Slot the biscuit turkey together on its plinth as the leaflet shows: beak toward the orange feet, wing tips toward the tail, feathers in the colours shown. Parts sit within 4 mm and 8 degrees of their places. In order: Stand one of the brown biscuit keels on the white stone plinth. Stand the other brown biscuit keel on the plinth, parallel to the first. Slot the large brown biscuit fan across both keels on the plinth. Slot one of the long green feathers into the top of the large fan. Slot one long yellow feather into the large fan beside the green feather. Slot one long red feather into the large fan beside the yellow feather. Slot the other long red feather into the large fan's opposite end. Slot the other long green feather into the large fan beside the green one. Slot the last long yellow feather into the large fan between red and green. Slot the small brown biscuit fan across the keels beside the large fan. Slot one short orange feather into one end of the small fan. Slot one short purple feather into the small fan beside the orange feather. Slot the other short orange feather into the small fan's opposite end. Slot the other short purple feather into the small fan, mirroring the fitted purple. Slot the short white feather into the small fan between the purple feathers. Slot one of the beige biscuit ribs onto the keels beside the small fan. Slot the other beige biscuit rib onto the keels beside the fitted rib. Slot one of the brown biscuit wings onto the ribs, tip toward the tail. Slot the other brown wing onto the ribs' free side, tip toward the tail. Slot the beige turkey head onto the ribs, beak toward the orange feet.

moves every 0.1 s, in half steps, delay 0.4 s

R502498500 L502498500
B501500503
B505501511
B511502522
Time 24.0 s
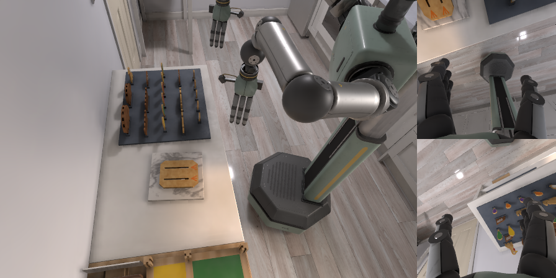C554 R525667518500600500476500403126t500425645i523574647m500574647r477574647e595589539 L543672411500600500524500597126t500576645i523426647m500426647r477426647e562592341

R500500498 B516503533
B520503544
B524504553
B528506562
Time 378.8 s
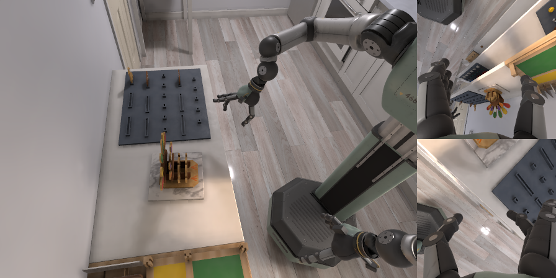C554 R541701425459590484420474554081t500446645i523600632m500544647r477603629e616639494 L595692296469591529431500428126t500576645i523426647m500426647r477426647e677600239

R521508524517476486500t500509500m500496500e462442498
R521508526517476486500t500510500
R521508526517478486500t500511500m500498500
R521508526517478486500t500501499m500497499
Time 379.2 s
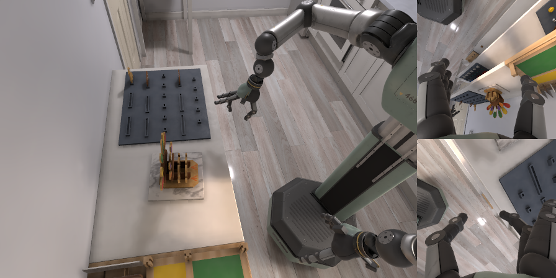C554 R545703430472595489410477536057t500455645i523600632m500530647r477603629e609627497 L595692296469591529431500428126t500576645i523426647m500426647r477426647e677600239

R521506526517478486500t500505499i500501499m500490498r500498501
R521506526517478486500t500503500i500503498m500500501r500500499
R521506524517478488500t500505500m500503501r500501499
R519506522515480488500
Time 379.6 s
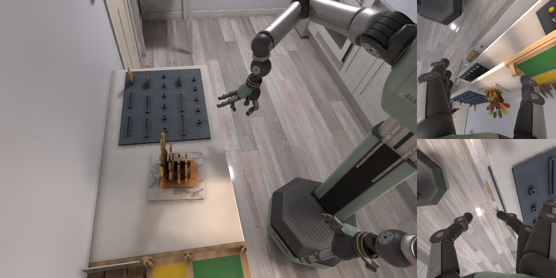C554 R549705436483599497403484517043t500466645i523600632m500527647r477603629e602618496 L595692296469591529431500428126t500576645i523426647m500426647r477426647e677600239

R516506518513484491500m500502500
R512504515509488493500
R511502509506490495500
hold
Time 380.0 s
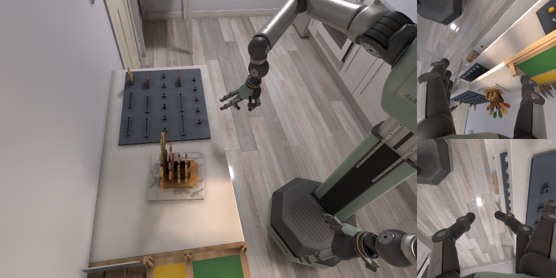C554 R554707441493600507400493499036t500470645i523601631m500524647r477602629e596611494 L595692296469591529431500428126t500576645i523426647m500426647r477426647e678600239

R504498502
hold
hold
hold
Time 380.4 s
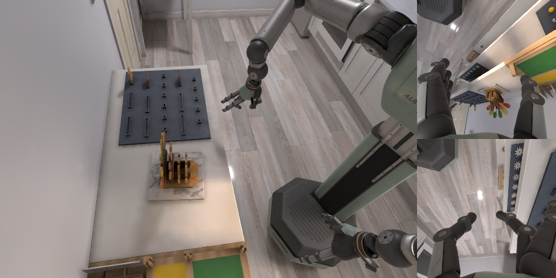C554 R556709445498599514401499489037t500472645i523602629m500526647r477603629e591605491 L595692296469591529431500428126t500576645i523426647m500426647r477426647e678600239

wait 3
R502496502
hold
R500496502
R500496502502498500500e489482491
R500496502
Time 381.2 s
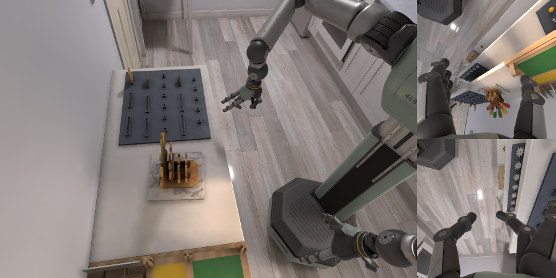C554 R556709445498599514401500488036t500472645i523602629m500526647r477603629e591605491 L595692296469591529431500428126t500576645i523426647m500426647r477426647e678600239

R500496504
R500496504e498494498
R500496504
R501496506e500502500
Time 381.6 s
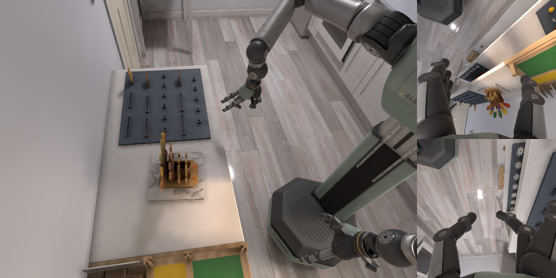C554 R556708445498599515401500487036t500472645i523602629m500526647r477603629e591605491 L595692296469591529431500428126t500576645i523426647m500426647r477426647e678600239

R499496506502498502500e502508502
R499494506e502508502
R499494506e504506502
R499494506
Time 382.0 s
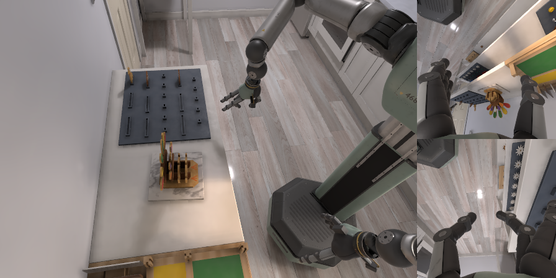C554 R555708446498599515401500487036t500472645i523602629m500526647r477603629e591604490 L595692296469591529431500428126t500576645i523426647m500426647r477426647e677599239

R499494508
R499494508e508520501
R499496508502500502500e483482490
R499496508e508524501
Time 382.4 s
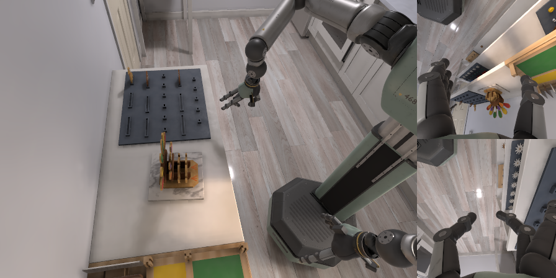C554 R554708448497599515401499486036t500472645i523602629m500526647r477603629e593607492 L595692296469591529431500428126t500576645i523426647m500426647r477426647e678600239

R501494510
R500496504e479432488
R503496510
R503496512
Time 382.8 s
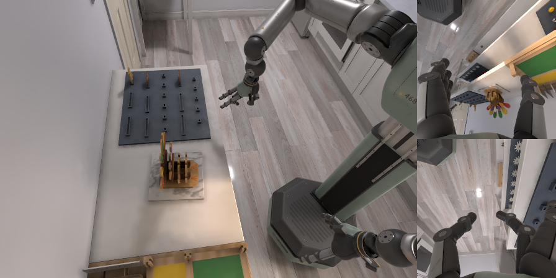C554 R553707450497598517401499487036t500472645i523602629m500526647r477603629e594609492 L595692296469591529431500428126t500576645i523426647m500426647r477426647e678600239

R501496512e502494502
R501496510e500494502
R503498510e464386486
R505498508e500494502
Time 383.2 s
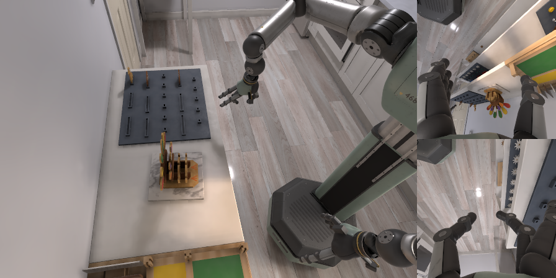C554 R553707451497599516401499487036t500472645i523602629m500526647r477603629e597615493 L595692296469591529431500428126t500576645i523426647m500426647r477426647e677600239

R503496508e466386486
R505500510e502498502
R503500508e466390486
R505500506500502500500e502498502
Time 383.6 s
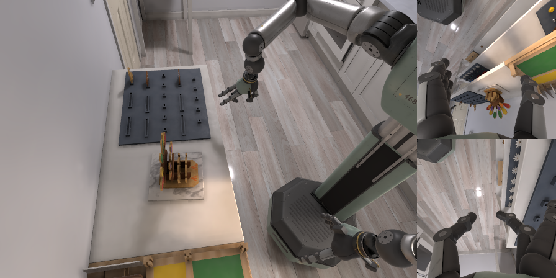C554 R552706453497599516401499487036t500472645i523602629m500526647r477603629e598615494 L595692296469591529431500428126t500576645i523426647m500426647r477426647e678600239

R505500506e464388486
R505500506e500498500
R505502506498500500500e502502500
Re464392488
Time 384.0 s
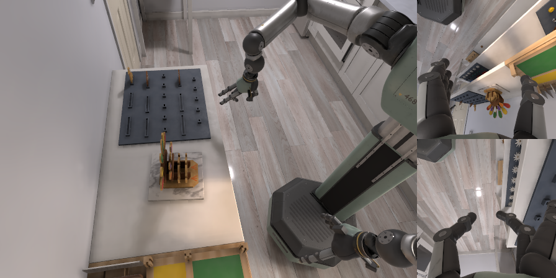C554 R553707454497599516401499487036t500472645i523602629m500526647r477603629e599615495 L595692296469591529431500428126t500576645i523426647m500426647r477426647e678600239

R506502501e500498500
Re460390486
R504500502500500498500e498500500
R504500502e498502500
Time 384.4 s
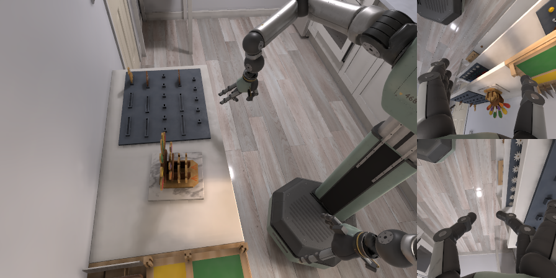C554 R553708456497599516401499488036t500472645i523602629m500526647r477603629e601616495 L595692296469591529431500428126t500576645i523426647m500426647r477426647e677600239

R504500500498500500500e500502500
R506500499e460390488
R506500499e498498498
R506502499e498498498
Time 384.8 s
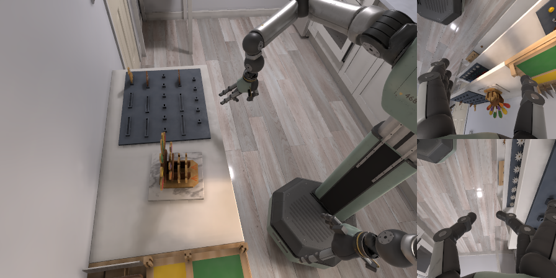C554 R553708456498599515401500487036t500472645i523602629m500526647r477603629e601616496 L595692296469591529431500428126t500576645i523426647m500426647r477426647e677600239

Re496498498
Re458390486
Re498498498
R504498500e498496498
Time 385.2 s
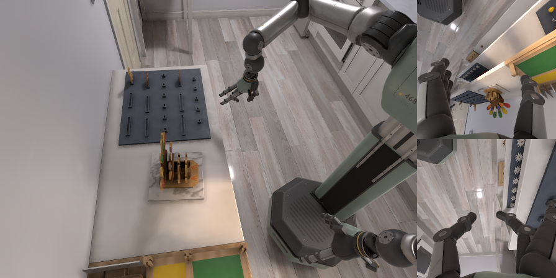C554 R554709456498599514401500487036t500472645i523602629m500526647r477603629e602617496 L595692296469591529431500428126t500576645i523426647m500426647r477426647e678600239

Re496494498
R504498500500500498500e494496499
Re457390489
R504498500e458390488
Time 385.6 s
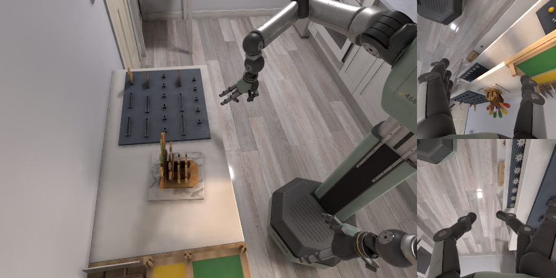C554 R554709456498599514401500487036t500472645i523602629m500526647r477603629e602618496 L595692296469591529431500428126t500576645i523426647m500426647r477426647e678600239

hold
R505510491498498500500
hold
hold
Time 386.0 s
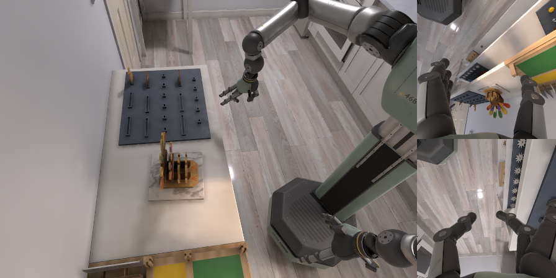C554 R554709456499599514401500488036t500472645i523602629m500526647r477603629e602618496 L595692296469591529431500428126t500576645i523426647m500426647r477426647e677600239

hold
hold
hold
Ri500495504r500497503
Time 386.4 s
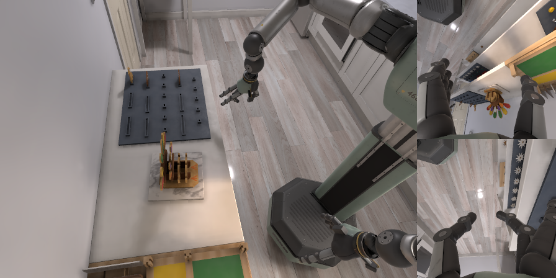C554 R554709455499599514401500487036t500472645i523602629m500526647r477603629e598605495 L595692296469591529431500428126t500576645i523426647m500426647r477426647e677599239

Ri500493506r500493506
Ri500493506
Ri500493505r500493506
Ri500493505r500493505
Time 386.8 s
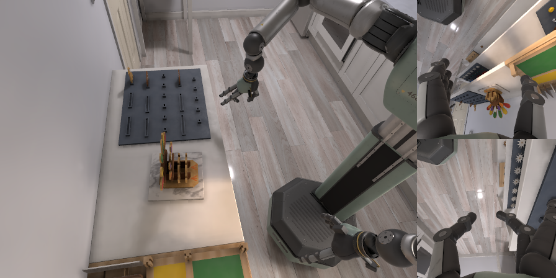C554 R554709456498599514401500487036t500472645i523602629m500526647r477603629e598606495 L595692296469591529431500428126t500576645i523426647m500426647r477426647e677599239

Ri500493505r500493505
Ri500492505r500493505
Ri500492505r500492505
Ri500492504r500492505
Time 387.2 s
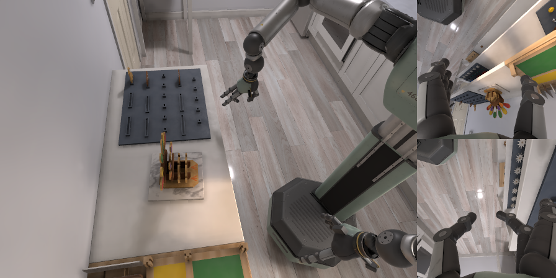C554 R554709455499599514401500487036t500472645i523593636m500526647r477595636e598606495 L595692296469591529431500428126t500576645i523426647m500426647r477426647e677599239

Ri500492504r500492504
Ri500492504r500492504
Ri500492504r500492504
R502498500500500502500i500492503r500492504
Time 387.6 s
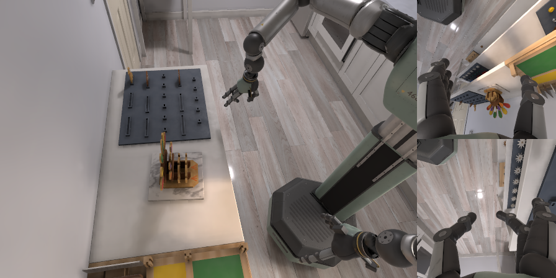C554 R554709456499599514401500488036t500472645i523585642m500526647r477586642e598606495 L595692296469591529431500428126t500576645i523426647m500426647r477426647e677599239

R494500499499500506500i500492503r500492503
R481502496499500512500i500492503r500493503
R469506495498500518500i500492503r500495502e506510501
R459512492496500523500i500492502r500495502
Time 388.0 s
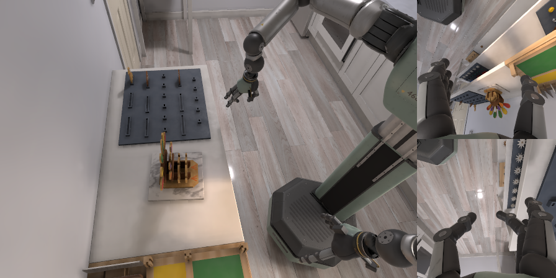C554 R554709456498599514401500487036t500472645i523575647m500526647r477577647e598606495 L595692296469591529431500428126t500576645i523426647m500426647r477426647e677599239

R455514493497500526500r500497501e510518503
R455514495497500526500i500495501
R455512493497500526500i500495501e517526506
R455510493497500525500
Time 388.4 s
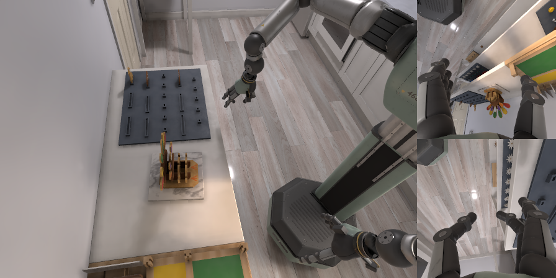C554 R548711455488599512401490488036t500472645i523565650m500526647r477569650e599607496 L595692296469591529431500428126t500576645i523426647m500426647r477426647e677599239

R449506490i500497500r500499500e479498488
R447502494500500502500i500498500
R437496493501500494500i500498500r500499500
R439494493501500488500i500497500r500499500e389398410
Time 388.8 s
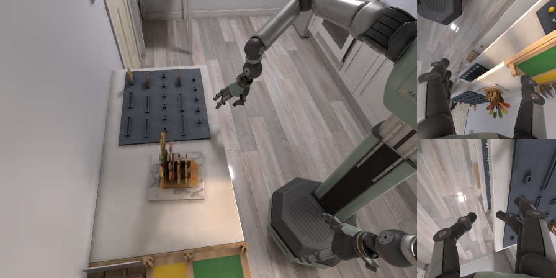C554 R537714453470595511405471488036t500472645i523559652m500526647r477566651e602611497 L595692296469591529431500428126t500576645i523426647m500426647r477426647e677598239

R445492490502498482500r500498500
R457492493502500480500i500497500r500498500
R467486496502500480500i500497500r500497500
R477486496502500478500i500497500r500497500e451478423
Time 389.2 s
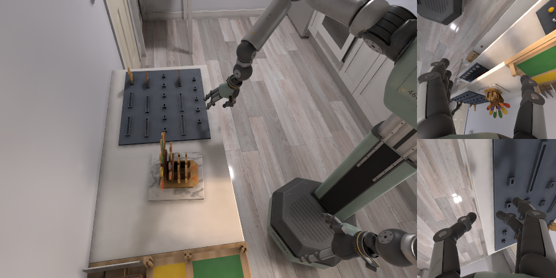C554 R525715452469595511405471488036t500472645i523556652m500526647r477565651e588598488 L595692296469591529431500428126t500576645i523426647m500426647r477426647e677598240

R483486496502500478500i500497500r500496501
R485486496504500481500r500496501e467488437
R492490497503500488500i500498500r500496500
R496494496501500492500i500498500r500498500
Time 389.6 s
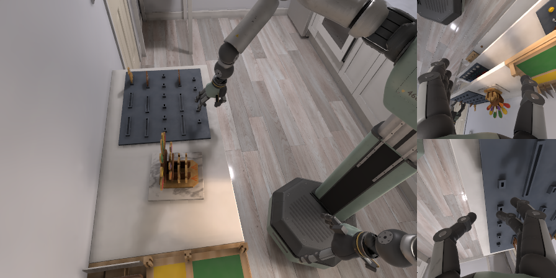C554 R516714451485598512402486488036t500472645i523552652m500526647r477561651e573590472 L595692296469591529431500428126t500576645i523426647m500426647r477426647e677598239

R500496500r500498500
R500496500500500498500i500498500r500497500
hold
Rr500497500
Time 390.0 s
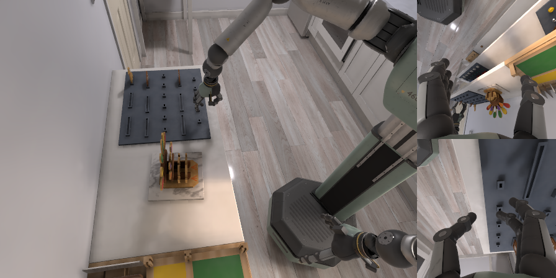C554 R512712450497599514401499488036t500472645i523550652m500526647r477556652e567587460 L595692295469591529431500428126t500576645i523426647m500426647r477426647e677598239

Ri500498499r500497500
hold
Ri500498499r500497500
R504496502i500497499
Rr500498500
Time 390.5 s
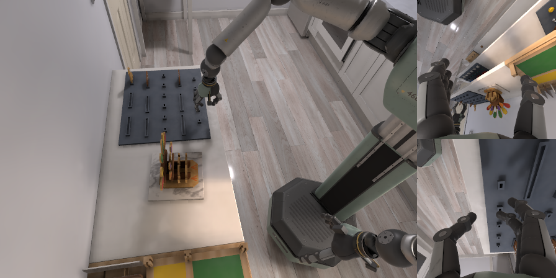C554 R512712450499599513401500488037t500472645i523547651m500526647r477553652e566587458 L595692296469591529431500428126t500576645i523426647m500426647r477426647e677599239

Ri500497499r500498500
R504498500i500497499 L504498500
R506498499i500497499r500498500 L508498499 B502499500
R510496499i500497499 L510498501 B503498500
R512496501i500497499r500498499 L512500501 B504498500
R514498502i500497499 L514500502 B506497500
R518498502i500497499r500498499 L518498502 B507497500
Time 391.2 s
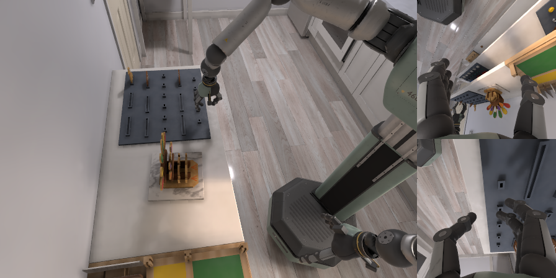C554 R512712450499599514401500488037t500472645i523541650m500526647r477549652e566587458 L595692296469591529431500428126t500576645i523426647m500426647r477426647e677599239

R520498500i500497499r500497499 L520498500 B508496500
R524498501i500497499r500497500 L524500501 B509495500
R526496501i500497499r500497499 L526500501 B510495500
R527498505r500497499 L526498503 B511495500
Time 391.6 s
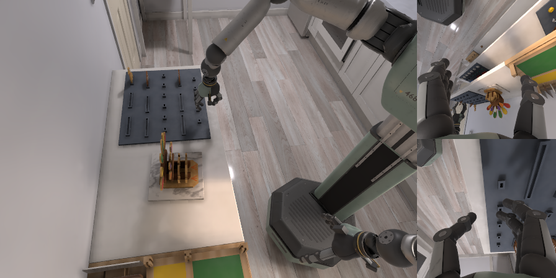C554 R512711450499599514401500488037t500472645i523538648m500526647r477546651e565587460 L595692296469591529431500428126t500576645i523426647m500426647r477426647e677599239

R528498503r500497499e507492509 L528498503 B512494500
R530496501r500497499 L530498503 B513493500
R532498502r500497499 L532500500 B513493500
R535498504r500497499 L534500502 B513493500
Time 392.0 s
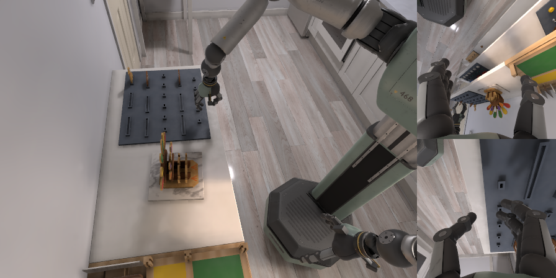C554 R512711450498599514401500488037t500472645i523534647m500526647r477543650e562586463 L595692296469591529431500428126t500576645i523426647m500426647r477426647e676599237

R535498504r500497499 L535500504 B514493500
R535496504r500497499 L537498504 B515493500
R537498504r500497499 L536500502 B515493500
R536498502r500497499 L536500502 B515492500
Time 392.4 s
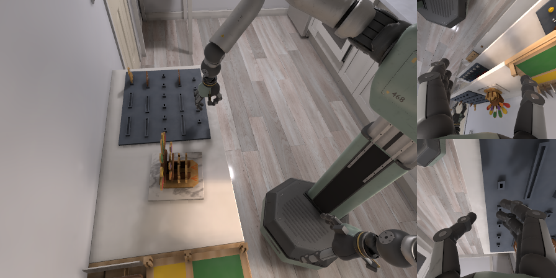C554 R512711450498599514401500488037t500472645i523533647m500526647r477539649e559585466 L595692296469591529431500428126t500576645i523426647m500426647r477426647e675599235

R534498502r500497499 L534500502 B515492500
R537496504 L537498504e524496497 B515492500
R537498504 L537498504 B514493500
R535498504 L535498504 B514493500
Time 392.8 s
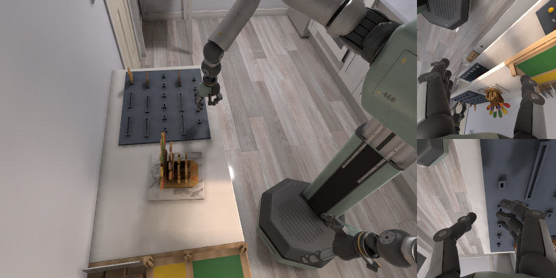C554 R513711450498599513401500488037t500472645i523533647m500526647r477536648e555585471 L595692296469591529431500428126t500576645i523426647m500426647r477426647e674600233

R535498504 L535500504 B514493499
R530496503 L532500500 B513493499
R530498503 L530500503 B512494500
R528498503 L528498503 B512494501
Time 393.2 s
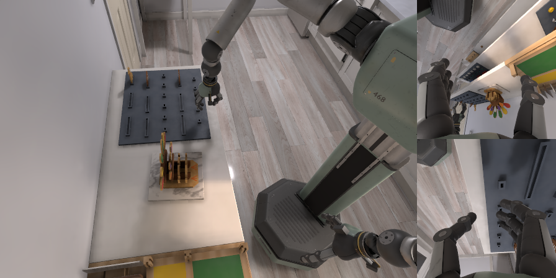C554 R513711450498599513401500488037t500472645i523533647m500526647r477533647e552586475 L595692296469591529431500428126t500576645i523426647m500426647r477426647e673599232

R529496505 L528498503 B511494500
R526496503 L524500501 B510495500
R525498503 L522500502 B509496500
R520496502 L520498500 B508496500
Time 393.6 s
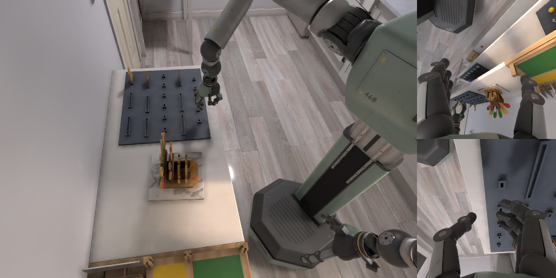C554 R513712450499599513401500488037t500472645i523533647m500526647r477533647e550588480 L595692296469591529431500428126t500576645i523426647m500426647r477426647e673600231

R518496502 L516498500 B507496500
R516498502 L514498502 B506497500
R512498501 L512500501 B505498500
R510498501 L510500501
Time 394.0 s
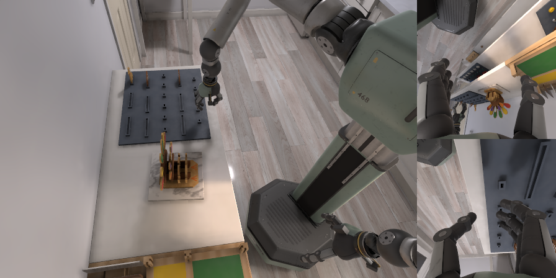C554 R513712450499599513401500488037t500472645i523533647m500526647r477533647e548588482 L595692296469591529431500428126t500576645i523426647m500426647r477426647e673601231

B502499500
R506496501
hold
hold
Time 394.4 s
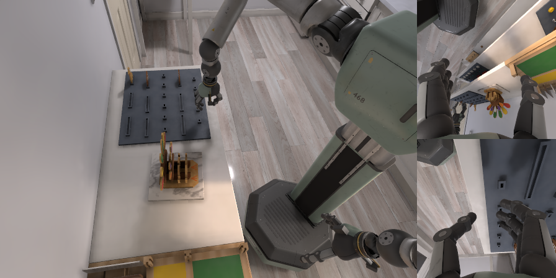C554 R513712450499599514401500488037t500472645i523533647m500526647r477533647e545587482 L595692296469591529431500428126t500576645i523426647m500426647r477426647e672601231

R500496516i500539499r500540499
R499496530i500564487r500564487
R498496536i500554486r500554486
R498498536
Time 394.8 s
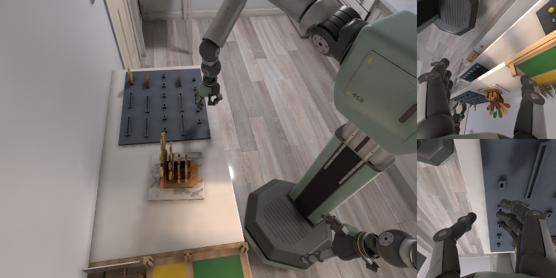C554 R513711450499599514401500488037t500472645i523533647m500526647r477533647e545586481 L595692296469591529431500428126t500576645i523426647m500426647r477426647e672601231

R498498536i500513491r500512491
R500496534i500509493r500509493
R500496522
hold
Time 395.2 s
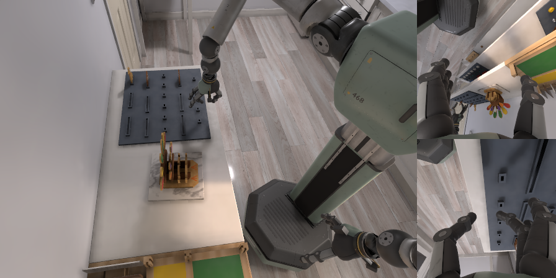C554 R512711455499599514401500488037t500472645i523588640m500526647r477588640e545582481 L595692296469591529431500428126t500576645i523426647m500426647r477426647e672601231

Ri500501499
hold
hold
Re507514511
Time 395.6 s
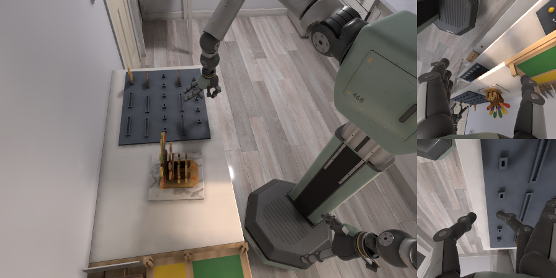C554 R511711462499599513401500488037t500472645i523602630m500526647r477602630e546578481 L595692296469591529431500428126t500576645i523426647m500426647r477426647e672601231

Re517526522
Ri500502498e521532526
Re519530522
Re516528518
Re514526515
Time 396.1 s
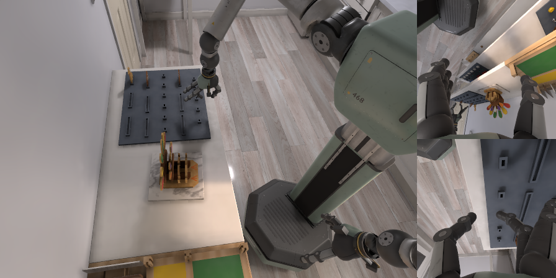C554 R511711462499599514401500488037t500472645i523601631m500526647r477602629e547579482 L595692296469591529431500428126t500576645i523426647m500426647r477426647e672601231

Re511524513
Re511522513
hold
Re507520507
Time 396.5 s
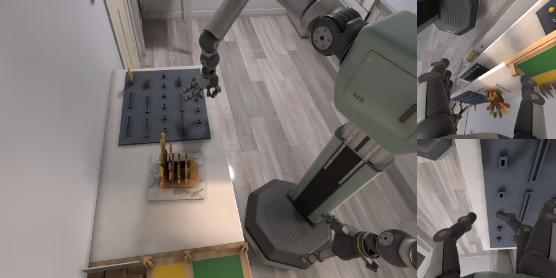C554 R511711462499599513401500488037t500472645i523601631m500526647r477602629e551585486 L595692296469591529431500428126t500576645i523426647m500426647r477426647e672601231

hold
Re509518509
hold
Re505518506
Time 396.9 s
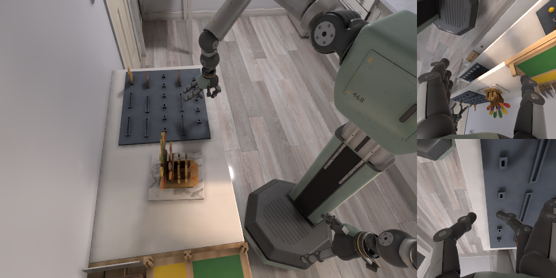C554 R511711462499599514401500488037t500472645i523601631m500526647r477602629e553589488 L595692296469591529431500428126t500576645i523426647m500426647r477426647e672601231

hold
Re504514504
hold
Re505512506
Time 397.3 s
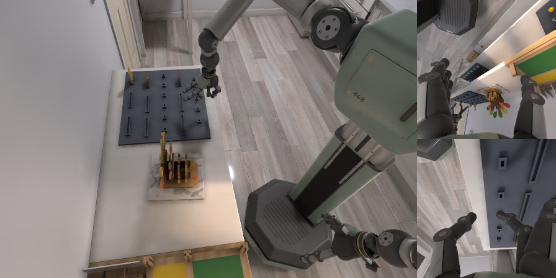C554 R511711462499599514401500488037t500472645i523601631m500526647r477602629e555592490 L595692296469591529431500428126t500576645i523426647m500426647r477426647e672601231

hold
Re502512504
hold
Re504514504 Le502500500
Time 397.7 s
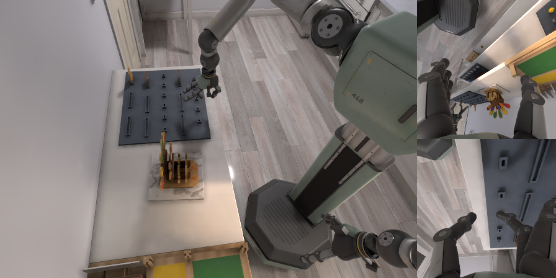C554 R511711462499599514401500488037t500472645i523601631m500526647r477602629e556594491 L595692296469591529431500428126t500576645i523426647m500426647r477426647e672601231

hold
Re504512502 Le502500500
hold
hold
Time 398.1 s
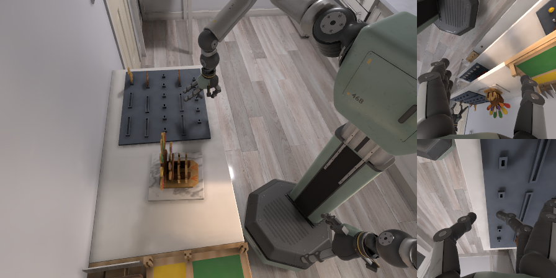C554 R511711462499599514401500488037t500472645i523601631m500526647r477602629e557596492 L595692296469591529431500428126t500576645i523426647m500426647r477426647e672601231

hold
hold
hold
hold
